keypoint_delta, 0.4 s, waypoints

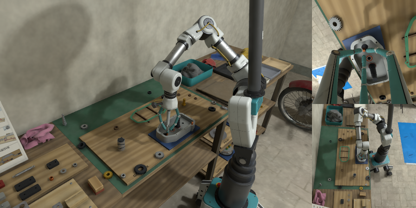R 85 797 948, 0 100 0, 12 0 99, 17, tips 0 -15 199, 13 8 200, -13 8 200. Base. Camera 872, 2 56 83, 100 -3 0

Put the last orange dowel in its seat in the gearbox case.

R500519500500500505499500496t500500500i500500500m500500500 B500500500
